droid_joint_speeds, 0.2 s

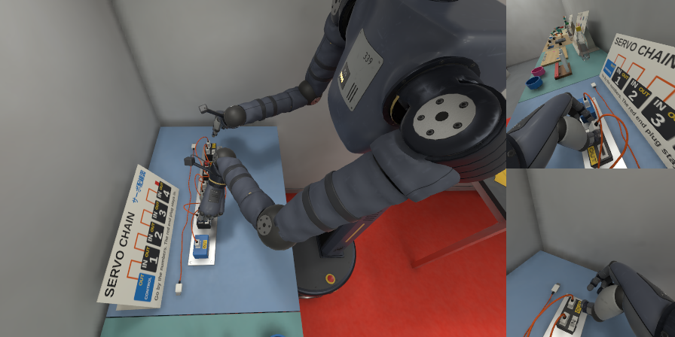R joints 3 16 -27 100 -28 -94 123, 473 -266 860, 41 -1 -91, 0 -100 1, 10, tips 15 29 124, 15 64 126, 7 44 74, -10 40 66, -22 39 59. L joints 38 7 -81 69 7 -102 165, 503 87 813, 40 1 -91, 1 -100 -1, 6, tips 16 -32 125, 16 -62 126, 6 -45 64, -10 -42 57, -22 -41 52. Torso joints 839. Base. Camera 349 437 1560, -3 -59 -81, -100 3 2

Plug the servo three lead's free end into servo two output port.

[-0.01, 0.00, 0.00, 0.01, -0.01, -0.01, 0.00, 0.90, 0.000, 0.000, 0.000, 0.000, 0.000, 0.000, 0.000, 0.000, 0.000, 0.000, 0.000, 0.000, 0.000, 0.000, 0.000, 0.04, -0.11, 0.02, -0.34, -0.02, 0.22, -0.07, 1.00, -0.006, -0.010, -0.003, 0.000, 0.012, -0.002, 0.000, 0.000, 0.000, 0.001, -0.005, 0.001, 0.000, 0.000, 0.000, 0.000, 0.000, 0.000, 0.00]
